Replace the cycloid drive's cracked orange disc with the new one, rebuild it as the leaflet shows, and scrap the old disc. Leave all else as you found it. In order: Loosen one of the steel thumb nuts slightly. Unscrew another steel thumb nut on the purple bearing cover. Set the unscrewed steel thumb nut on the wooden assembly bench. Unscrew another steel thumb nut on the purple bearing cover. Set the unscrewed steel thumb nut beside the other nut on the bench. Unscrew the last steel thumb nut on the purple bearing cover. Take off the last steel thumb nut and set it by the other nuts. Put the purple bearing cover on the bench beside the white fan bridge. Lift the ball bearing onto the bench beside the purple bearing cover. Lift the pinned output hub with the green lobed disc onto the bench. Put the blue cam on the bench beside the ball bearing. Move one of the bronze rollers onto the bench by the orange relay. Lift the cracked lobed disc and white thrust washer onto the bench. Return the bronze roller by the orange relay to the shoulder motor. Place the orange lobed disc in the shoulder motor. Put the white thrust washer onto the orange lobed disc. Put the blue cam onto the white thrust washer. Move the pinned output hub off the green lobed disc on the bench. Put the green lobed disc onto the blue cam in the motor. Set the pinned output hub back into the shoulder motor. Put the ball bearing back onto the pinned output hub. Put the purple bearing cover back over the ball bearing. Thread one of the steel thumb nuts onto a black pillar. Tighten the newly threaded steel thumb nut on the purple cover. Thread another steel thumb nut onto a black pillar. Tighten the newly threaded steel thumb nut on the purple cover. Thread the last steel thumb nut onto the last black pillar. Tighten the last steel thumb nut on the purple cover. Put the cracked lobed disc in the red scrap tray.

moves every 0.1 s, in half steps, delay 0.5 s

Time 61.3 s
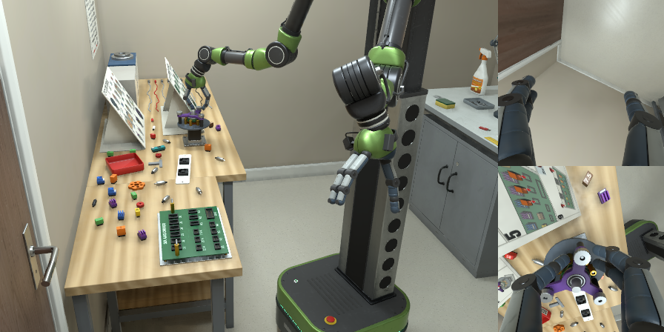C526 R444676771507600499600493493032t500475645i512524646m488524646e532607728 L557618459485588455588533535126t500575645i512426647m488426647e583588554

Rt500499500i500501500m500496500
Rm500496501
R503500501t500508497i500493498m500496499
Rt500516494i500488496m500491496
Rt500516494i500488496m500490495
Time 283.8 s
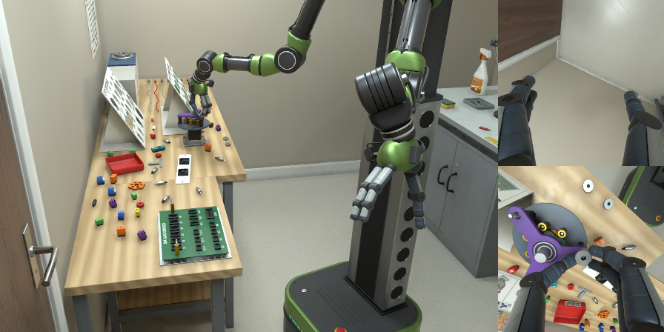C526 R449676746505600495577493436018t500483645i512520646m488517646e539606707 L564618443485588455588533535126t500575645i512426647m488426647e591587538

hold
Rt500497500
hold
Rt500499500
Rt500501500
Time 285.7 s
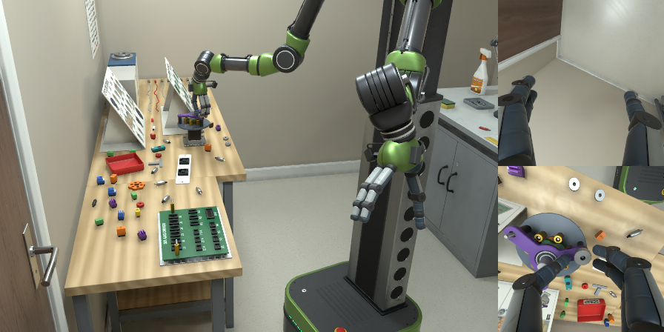C526 R449676746503600494552493415033t500475646i512525646m488525646e537606707 L564618443485588455588533535126t500575645i512426647m488426647e591587538

R503496501501596497500
R506498501501594497500
R506498501499594498500
R506498501500594500500
R503498501500594500500
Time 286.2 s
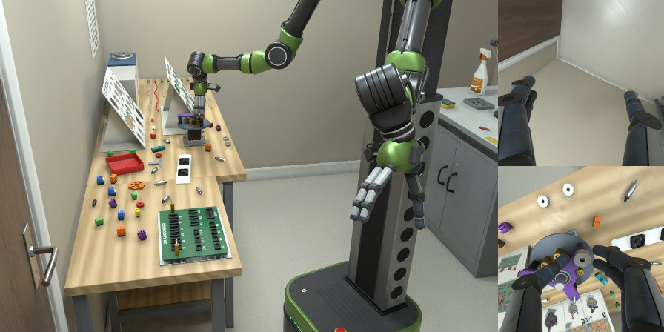C526 R449676747498600493483493402034t500474646i512525646m488525646e530603708 L564618443485588455588533535126t500575645i512426647m488426647e591587538

R503498498500594500500
R503498498499594498500
R503498498499594498500
R502498499499594498500
R502498499500594500500
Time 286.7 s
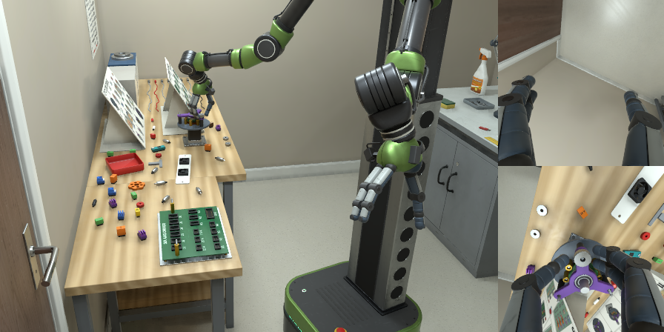C526 R450676746494600496422493438034t500474646i512525646m488525646e520597712 L564618443485588455588533535126t500575645i512426647m488426647e591587538

R503498501500594500500
R502498499498594501500
R503498498498596501500
R503498498498596501500
R502498499500594500500
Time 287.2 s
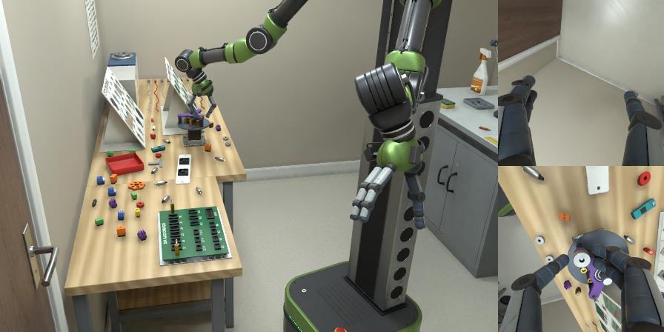C526 R450676746493600501400493507034t500474646i512525646m488525646e513591717 L564618443485588455588533535126t500575645i512426647m488426647e591587538

R500498500500594500500
R501500497498594501500
R502500499498594501500
R500500500498594501500
R500498500500594500500
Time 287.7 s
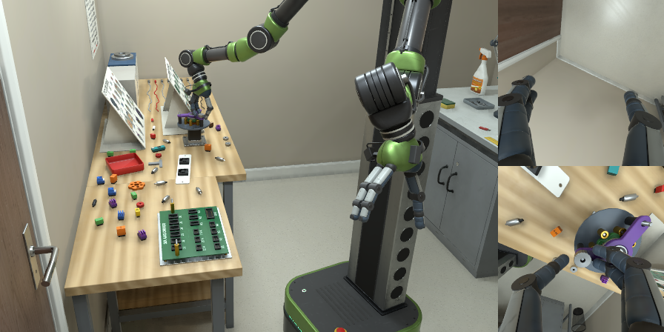C526 R450676745495600506431493572034t500474646i512525646m488525646e514591721 L564617443485588455588533535126t500575645i512426647m488426647e591587538

R500498500500596500500
R500498500501594502500
R498500501499594503500
R499500503499594503500
R499500503499594503500
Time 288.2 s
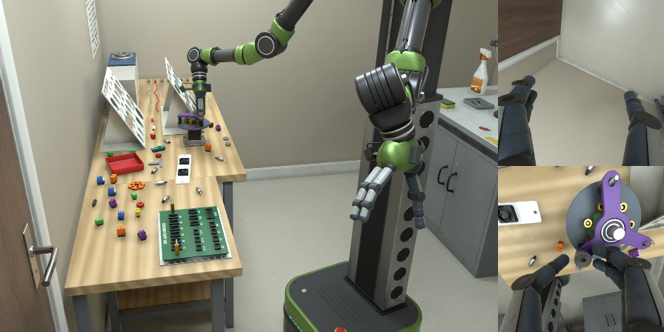C526 R449676745500600507497493600034t500474646i512525646m488525646e522596720 L564618443485588455588533535126t500575645i512426647m488426647e591587538

R501498502500594500500
R501498502500594500500
R499498503500592500500
R499500503501586502500
R499500503501574502500
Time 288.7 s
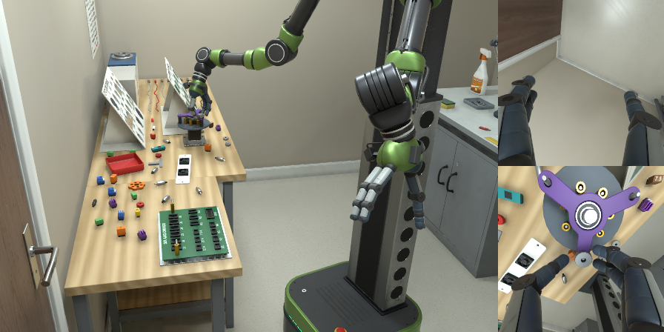C526 R449676745505600505565493575034t500474646i512525646m488525646e531602716 L564618443485588455588533535126t500575645i512426647m488426647e591587538

R501500502501562502500
R502500503501546502500
R501500502500532500500
R501498502500516500500
hold
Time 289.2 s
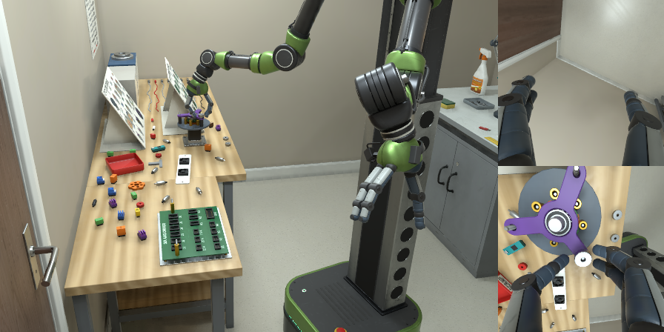C526 R449676746507600500599493515034t500474646i512525646m488525646e538605711 L564618443485588455588533535126t500575645i512426647m488426647e591587538

hold
hold
Rt500505500i500496500m500496500
hold
Rt500505500i500496500m500496500
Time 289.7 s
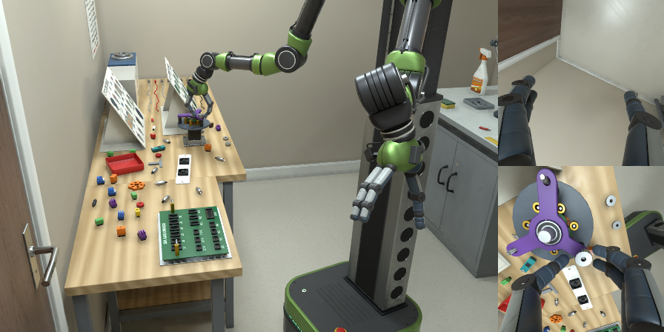C526 R449676746507600499599493486034t500474646i512525646m488525646e540606709 L564618443485588455588533535126t500575645i512426647m488426647e591587538

Rt500505500i500496500m500496500
Rt500505500i500496500m500496500
Rt500505500i500496500m500496500
Rt500505500i500501500m500496500
Rt500502499i500499500m500499500
Rt500506497i500495498m500496498
Rt500508497i500493498m500495498
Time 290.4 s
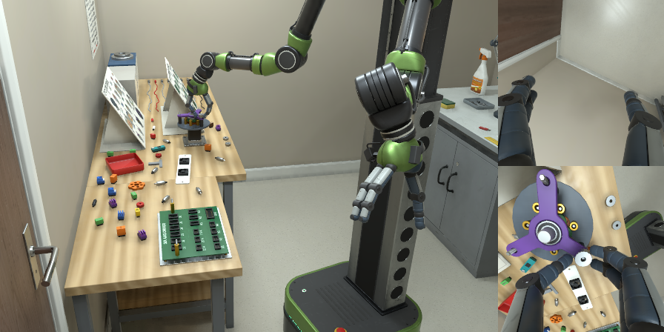C526 R449676746507600499599493486024t500480646i512521646m488520646e540606709 L564618443485588455588533535126t500575645i512426647m488426647e591587538

hold
Rm500495498
Ri500493498
Rt500507497m500494498
hold
Rt500508497
Ri500493498
hold
R503500501500494500500i500492498m500494498
R503500501500486500500
R503500501500474500500t500509497m500493498
R501498502500462500500
R502498499500452500500t500507497i500494498m500495498
R502498499500448500500t500507498m500496499
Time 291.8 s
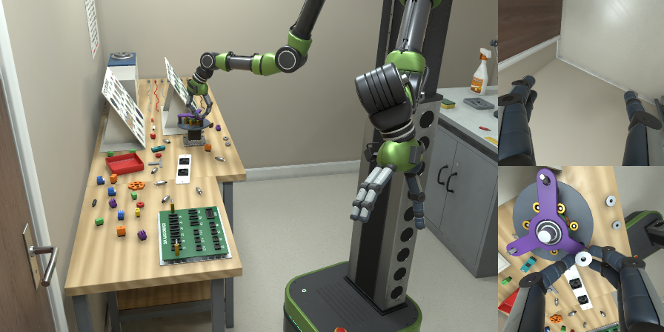C526 R449676746507600499599493486018t500484645i512519646m488517646e540606709 L564618443485588455588533535126t500575645i512426647m488426647e591587538

R502500499500446500500
R502500499500446500500
R502500499500446500500
R503500501498446501500
R503500501497446499500
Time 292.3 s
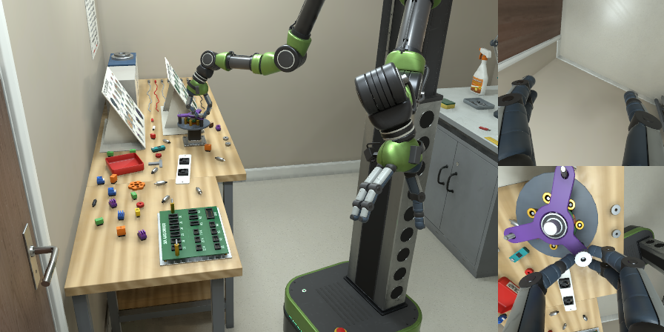C526 R449676745507600501599493512017t500484645i512519646m488517646e540606710 L564618443485588455588533535126t500575645i512426647m488426647e591587538

R503500501499444498500
R502500499500444500500
R502498499500444500500
R503498501500446500500i500493498m500494498
R501498502499446498500t500508497i500492498m500493498
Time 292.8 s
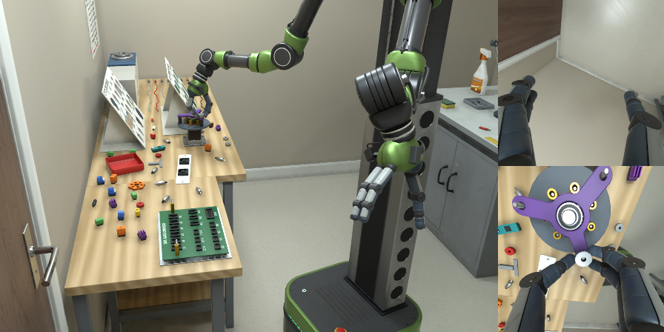C526 R449676745506600504585493552017t500484645i512519646m488517646e537605713 L564618443485588455588533535126t500575645i512426647m488426647e591587538

R501498502499446498500t500509496i500491497m500492497
R501498502500446500500t500508497m500493498
R504498502498446501500t500509496m500492497
R504498502498446501500t500509497
R504498502500444500500
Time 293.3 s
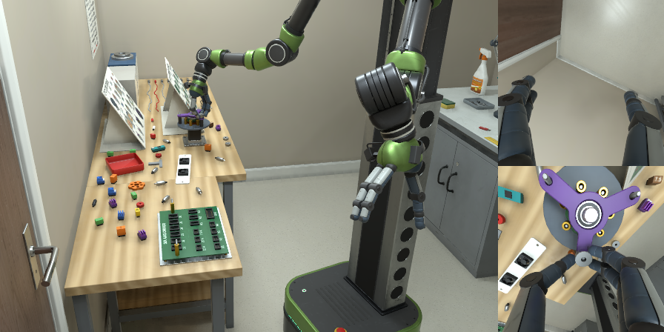C526 R449676745504600506556493583017t500484645i512519646m488518646e532602716 L564618443485588455588533535126t500575645i512426647m488426647e591587538

R502498503500444500500
R504500502500446500500t500508497i500493498m500494498
R502498503500446500500t500509497i500492498m500493498
R502500503502446499500
R501500502502446499500
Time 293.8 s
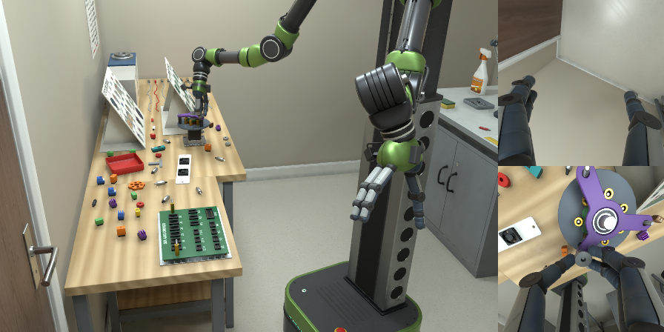C526 R450676745501600507517493598017t500484645i512519646m488517646e526599719 L564618443485588455588533535126t500575645i512426647m488426647e591587538

R501500502502446499500
R501500502500444500500
R502500503500444500500
R502500503500446500500
R502498503502446499500
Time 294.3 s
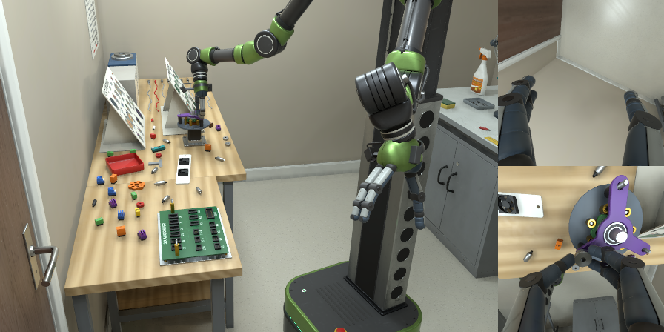C526 R450676745498600507474493596017t500484645i512518646m488517646e521595721 L564618443485588455588533535126t500575645i512426647m488426647e591587538

R502498503502446499500
R501498502502444499500
R501498502500444500500
R501498502500446500500
R502500503500446500500
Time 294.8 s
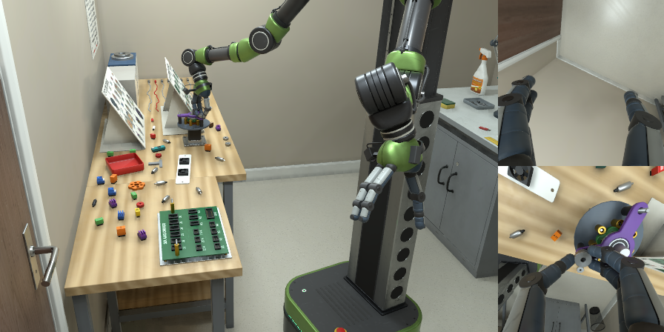C526 R450676745495600505437493577017t500484645i512518646m488517646e516592721 L564618443485588455588533535126t500575645i512426647m488426647e591587538

R501500502502446499500
R499498503503444501500
R499498503501444502500
R501500504501444502500
R499500503500446500500
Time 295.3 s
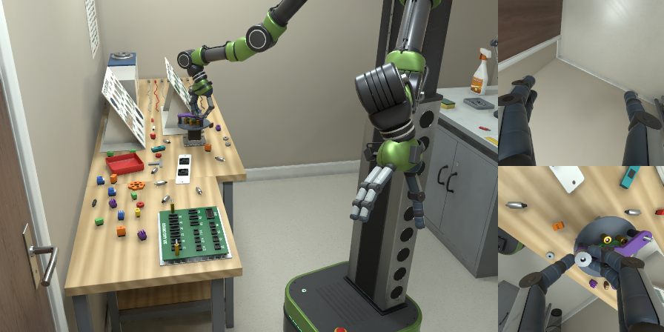C526 R450676746494600502410493544017t500484645i512518646m488517646e513590720 L564617443485588454588533535126t500575645i512426647m488426647e591587538

R499498503500446500500
R499500503501446502500
R499500503501444502500
R499500503501444502500
R499498503501444502500
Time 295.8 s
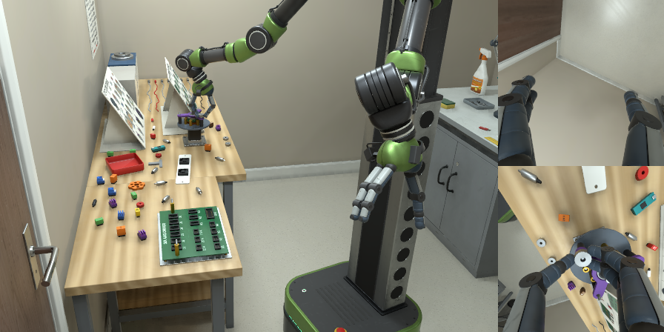C526 R450676746493600500400493502017t500483645i512518646m488517646e513590718 L564618443485588455588533535126t500575645i512426647m488426647e591587538

R499500503501446502500
R499498503501446502500
R499498503500446500500t500509497m500494498
R498500501500446500500t500510496i500492497
R498500501501446502500t500507498i500495498m500496499
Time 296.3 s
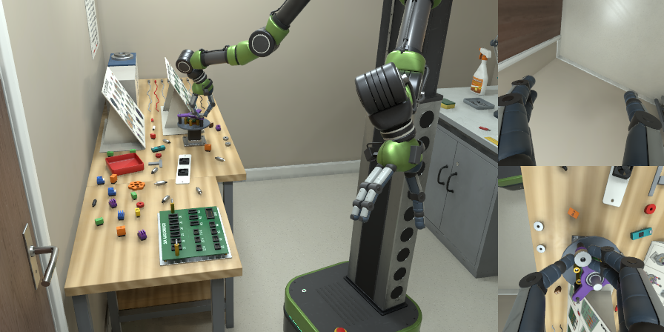C526 R450676746494600497407493465017t500483645i512518646m488517646e515593715 L564618443485588455588533535126t500575645i512426647m488426647e591587538

R498500501501446502500i500494498
R498500501501444502500t500508497i500493498m500495498
R498500501501444502500t500510497m500494498
R498500501501446502500t500509497
R500500500500446500500t500510496
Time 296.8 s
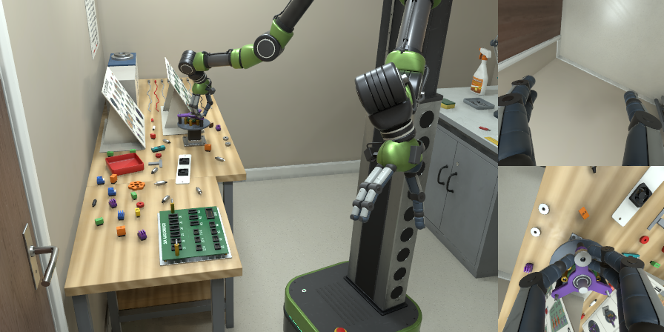C526 R450676747496600494433493426017t500483645i512518646m488517646e520597712 L564618443485588455588533535126t500575645i512426647m488426647e591587538

R500500500500446500500i500492497m500494498
R500500500500446500500
R500500500498446501500
R500500500499446503500
R500500500499444503500
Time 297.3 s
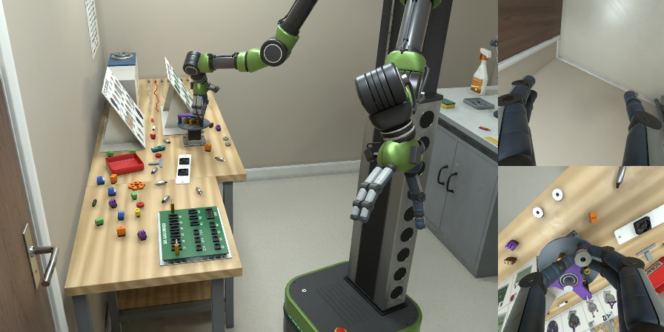C526 R450676747498600494470493405017t500483645i512518646m488517646e526600709 L564618443485588455588533535126t500575645i512426647m488426647e591587538

R500500500500444500500
R500500500500446500500t500508497
R500500500500446500500t500507498i500494498m500495498
R500500500498446501500t500506498
R500502500498446501500m500496499
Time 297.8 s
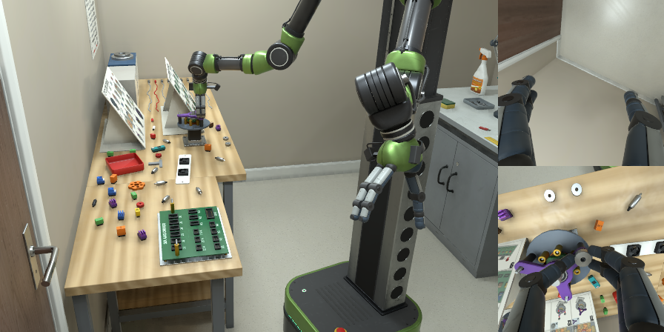C526 R449676747501600493512493401017t500484645i512518646m488517646e531603708 L564618443485588455588533535126t500575645i512426647m488426647e591587538

R500502500498448501500t500507498m500495499
R502502499500452500500t500508497i500492497m500494498
R502502499500462500500t500509497i500491497m500493497
R500500500500474500500
R500500500498486501500m500493498
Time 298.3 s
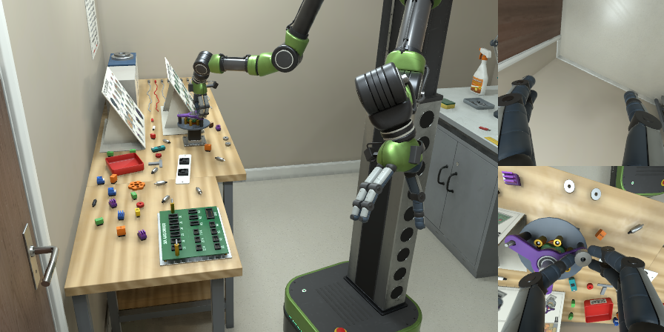C526 R449676746504600494548493413017t500483645i512518646m488517646e536605707 L564618443485588455588533535126t500575645i512426647m488426647e591587538

hold
hold
R501500502500500500500
hold
Rt500507498i500494498m500495498
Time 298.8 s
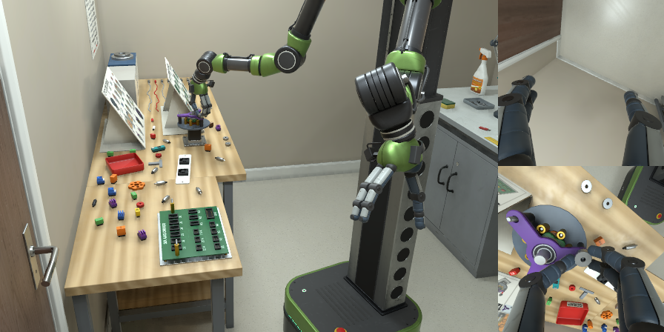C526 R449676746506600496575493435017t500484645i512518646m488517646e539606707 L564618443485588455588533535126t500575645i512426647m488426647e591587538

Rt500502499i500498499m500498499
Rt500499500i500501500m500501500
Rt500498500i500502500m500502500
Rt500497500i500503500m500503500
Rt500495500i500504500m500504500
Rt500491500i500505500m500506500
Rt500491501i500503500
Rt500491501
hold
Rt500495501
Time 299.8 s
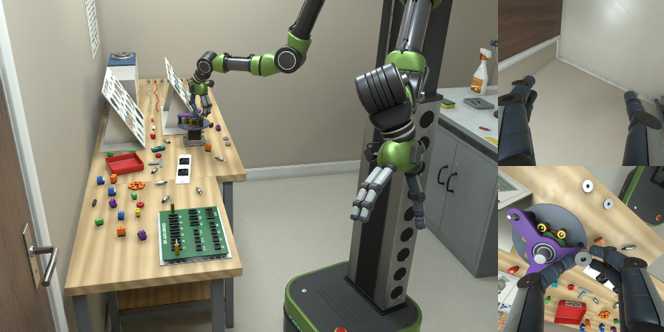C526 R449676746505600496576493436022t500482645i512521646m488520646e539606707 L564618443485588455588533535126t500575645i512426647m488426647e591587538

R501502502
hold
Rt500498501
Rt500499501
hold
hold
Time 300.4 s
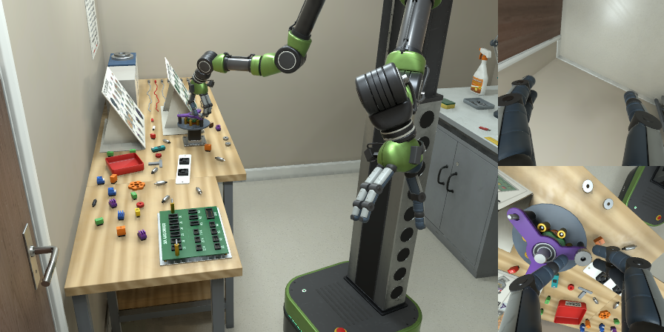C526 R449676746505600496576493435036t500472645i512525646m488525646e539606707 L564618443485588455588533535126t500575645i512426647m488426647e591587538

R503504501500508500500t500500501
R503504501500516500500
R504504499499532498500
R507504503499546498500
R505504504499562498500t500501500
R505504504499576498500
R505504504499586498500
R505504504499592498500
R505504504499594498500
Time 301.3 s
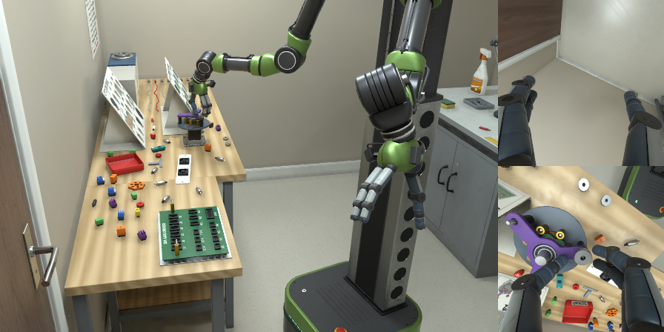C526 R449676746504600495568494427036t500472646i512525646m488525646e539606707 L564618443485588455588533535126t500575645i512426647m488426647e591587538

R507504503499596498500
R507504503500596500500t500499499
R502498503500596500500t500500499
R504498502499596498500
R506496501499596498500
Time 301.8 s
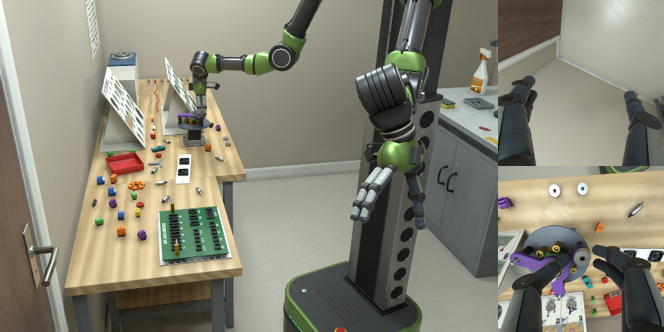C526 R449676746500600493514493401034t500474646i512525646m488525646e533604707 L564618443485588455588533535126t500575645i512426647m488426647e591587538

R504496499501594497500
R504498499501594497500
R504498499499594498500
R504498499500594500500
R504498499500594500500
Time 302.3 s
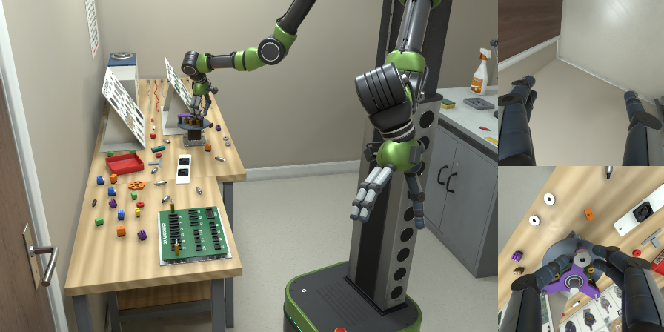C526 R450676747495600494443492418034t500474645i512525646m488525646e524599710 L564618443485588455588533535126t500575645i512426647m488426647e591587538

R503498498500594500500
R503498498498594501500
R504498499498594501500
R503498501498594501500
R502496499499594498500
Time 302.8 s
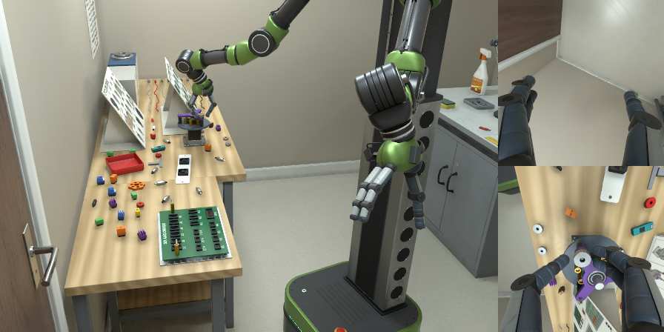C526 R450676746493600499403493478034t500474645i512525646m488525646e515593715 L564618443485588455588533535126t500575645i512426647m488426647e591587538

R501498497499594498500
R499498498500594500500
R500498500498596501500
R502498499498596501500
R502498499498594501500
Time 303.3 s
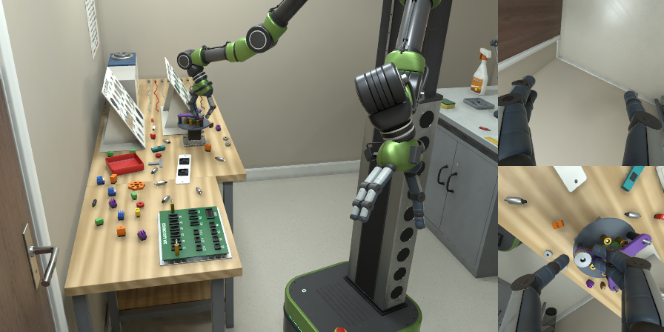C526 R450676746494600504413493549034t500474645i512525646m488525646e513590720 L564618443485588455588533535126t500575645i512426647m488426647e591587538

R502500499500594500500
R500500500501594502500
R500500500500594500500
R500498500499594503500
R498498501499594503500
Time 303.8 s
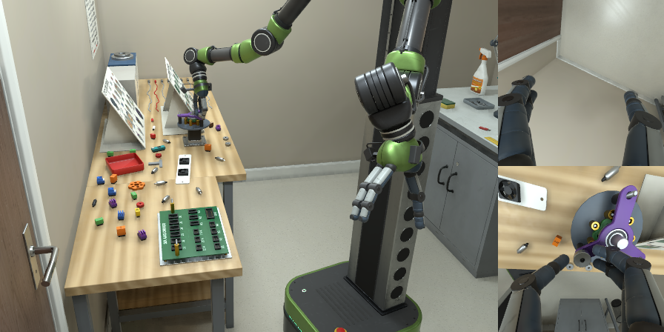C526 R450676745498600507469493595034t500474645i512525646m488525646e518593721 L564618443485588455588533535126t500575645i512426647m488426647e591587538

R499500503501594502500
R499500503500594500500
R499500503500594500500
R499500503501594502500
R499498503501592502500
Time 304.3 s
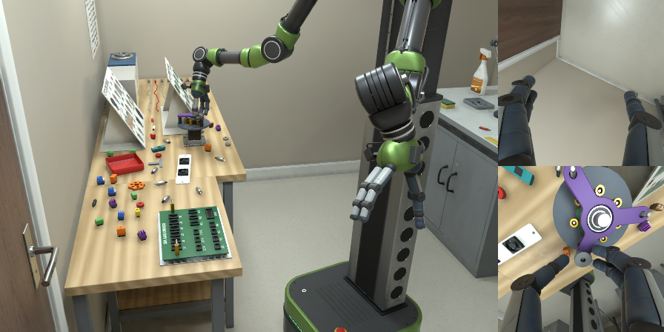C526 R449676745503600506541493591034t500474645i512525646m488525646e528600718 L564618443485588455588533535126t500575645i512426647m488426647e591587538

R499498503501586502500
R501498502499574503500
R498498501501562502500
R501500502500546500500
R499500503500532500500
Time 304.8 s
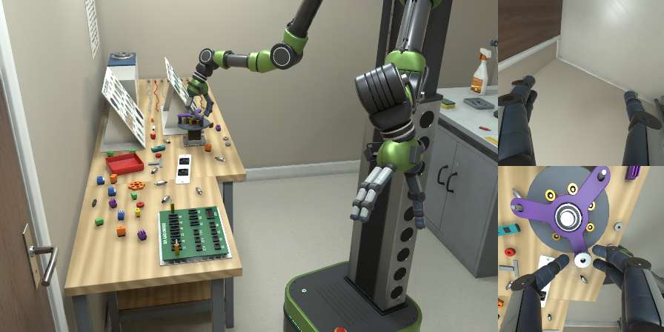C526 R449676746507600503591492540034t500474645i512525646m488525646e536604713 L564618443485588455588533535126t500575645i512426647m488426647e591587538

R501500502
hold
hold
hold
Rt500504500i500496500m500496500
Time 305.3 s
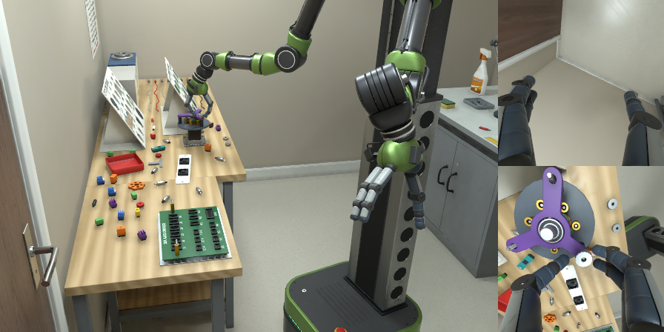C526 R449676746507600499599493491034t500474645i512525646m488525646e540606709 L564618443485588455588533535126t500575645i512426647m488426647e591587538

hold
Rt500504500i500496500m500496500
Rt500504500i500496500m500496500
Rt500504500i500496500m500496500
Rt500504500i500501500m500496500
Rt500504500i500501500m500496500
Rt500504500m500501500
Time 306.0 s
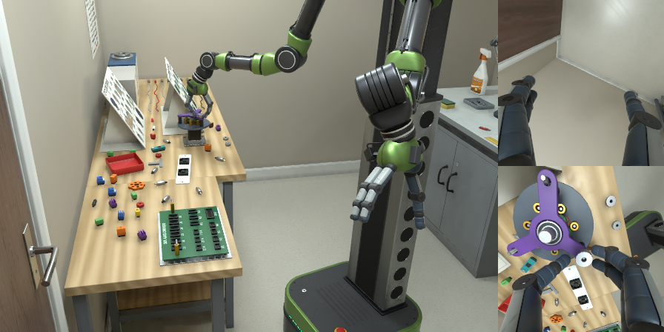C526 R448676746507600499599493486029t500477645i512522646m488523646e540606709 L564618443485588455588533535126t500575645i512426647m488426647e591587538

Rt500501500
Rt500502499i500497499m500497499
Rt500504498i500495499m500493498
Rt500503499i500496499m500494499
Rt500504499i500496499m500494499
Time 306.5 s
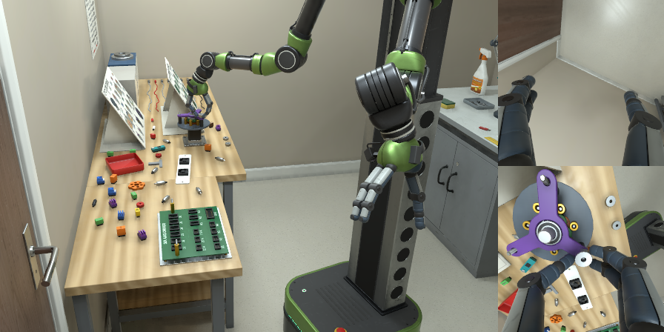C526 R449676746507600499599493486020t500483645i512521647m488519647e540606709 L564618443485588455588533535126t500575645i512426647m488426647e591587538

Rt500505498i500496499m500494498
Ri500495499
Rt500506498m500493498
Ri500495499
hold
R501498502500498500500
R503498501500492500500
R503496501500480500500
R503496501500468500500
R503498501500456500500
R503498501500450500500
R504498499498446501500
R503498501498446501500
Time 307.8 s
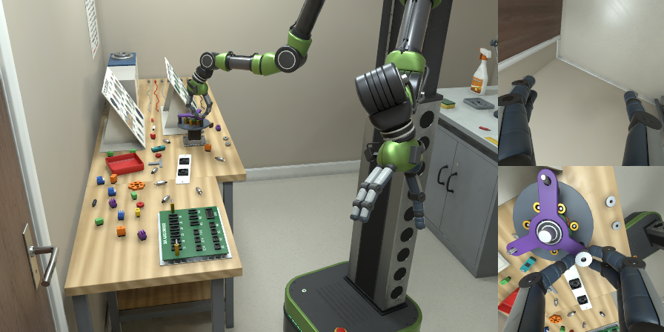C526 R449676746507600499599493488018t500484645i512520646m488518646e540606709 L564618443485588455588533535126t500575645i512426647m488426647e591587538

R503498501500446500500t500508497i500495498
R503498501500446500500t500509497i500494498m500493498
R504498499500444500500t500508497i500495498m500494498
R504498499498444501500t500507498
R504498499500446500500t500508497
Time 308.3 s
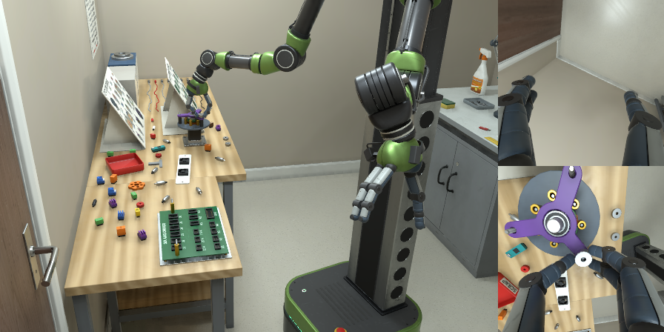C526 R449676746507600501598493520018t500483645i512519646m488517647e539606711 L564618443485588455588533535126t500575645i512426647m488426647e591587538

R503498501499446498500t500507498
R503498501499446498500i500496499m500495498
R504498502499444498500
R506498501500446500500m500494498
R506498501500446500500t500508497i500495499
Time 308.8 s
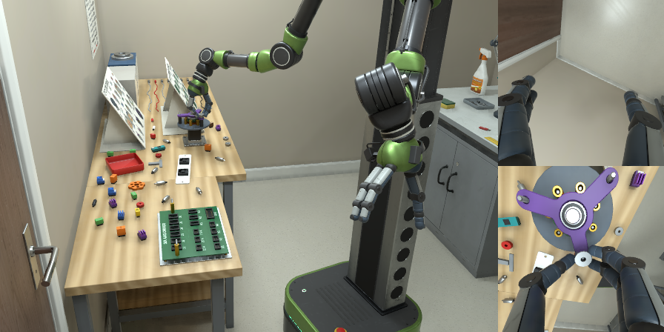C526 R449676745506600504583493556018t500484645i512519646m488517647e536604713 L564618443485588455588533535126t500575645i512426647m488426647e591587538

R506498501500446500500t500510496i500494498m500493498
R506498501499444498500i500493498
R504498502499444498500
R504498502500446500500
R504498502500446500500
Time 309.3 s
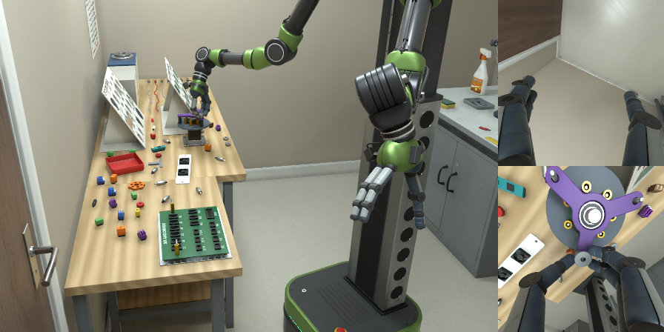C526 R449676745504600506549493587018t500483645i512519646m488517646e530601717 L564618443485588455588533535126t500575645i512426647m488426647e591587538

R504498502500446500500
R504498502500446500500
R502498503500446500500t500508497i500494498
R502498503500446500500t500507497i500495498m500495498
R502498503499446498500
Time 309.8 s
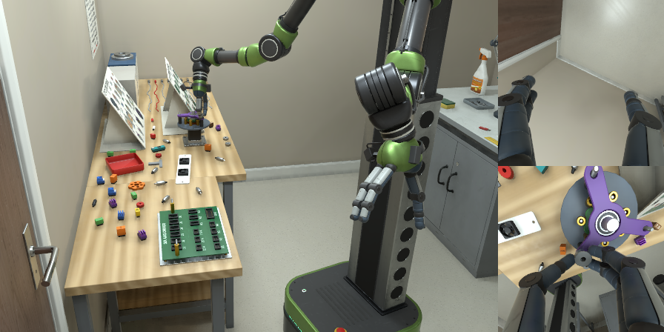C526 R450676745501600507508493599017t500484645i512519646m488517646e525598719 L564618443485588455588533535126t500575645i512426647m488426647e591587538

R502498503499446498500t500508497m500494498
R502498503500444500500t500507498i500496499m500496499
R502498503500444500500t500509497i500495498m500495498
R502498503502446499500t500508498i500496499
R502498503502446499500t500509497i500495499
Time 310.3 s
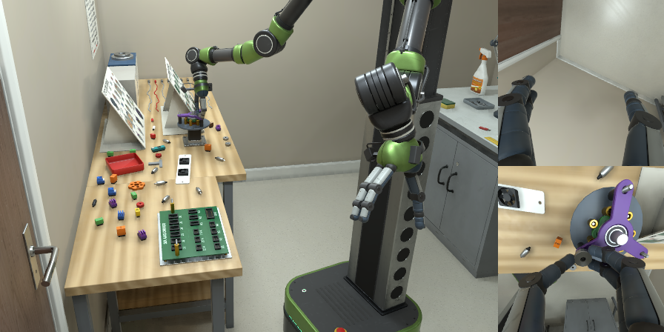C526 R450676745497600507466493594017t500483645i512519646m488516646e520594721 L564618443485588455588533535126t500575645i512426647m488426647e591587538

R503498501500446500500t500510496i500494498m500494498
R501498502500446500500i500493498
R502498503500446500500
R502498503500444500500m500493498
R501500502501444502500
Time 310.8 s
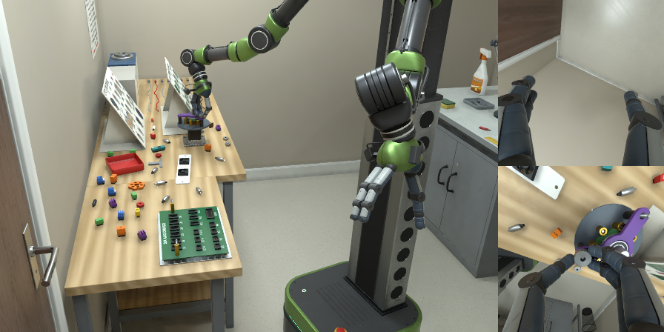C526 R450676746495600505430493571017t500483645i512519646m488516646e515591721 L564618443485588455588533535126t500575645i512426647m488426647e591587538

R501500502501446502500t500508497i500494498m500495498
R501498502500446500500t500507498i500495499m500496499
R501498502502446499500i500494498m500495498
R501498502502446499500t500509497i500493498m500494498
R501498502500446500500t500508497i500494498
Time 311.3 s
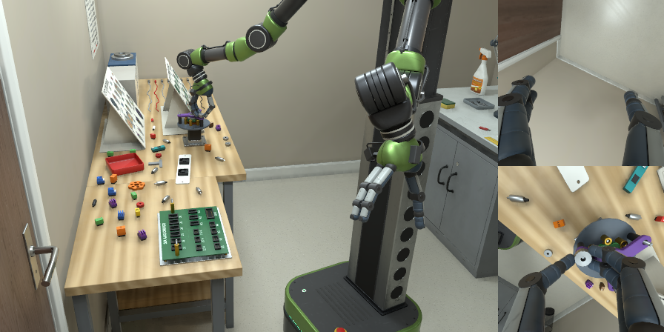C526 R451676746494600502407493536017t500484644i512519646m488516646e513590720 L564618443485588455588533535126t500575645i512426647m488426647e591587538

R501498502500444500500t500507498i500495499m500496499
R501498502501444502500t500508497i500494498m500495498
R501498502501446502500t500509497i500493498m500494498
R501498502500446500500t500508497i500494498m500495498
R501500502500446500500t500509497i500493498m500494498
